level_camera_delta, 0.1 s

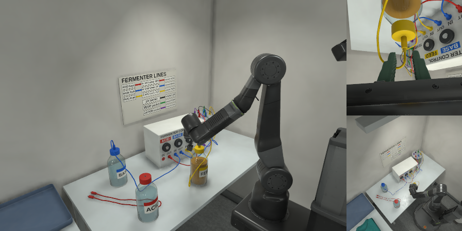R 117 495 991, 21 70 68, -96 0 29, 27. Base. Camera 1537, -1 33 94, 100 3 0

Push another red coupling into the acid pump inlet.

R497488491500500500500 B500500500
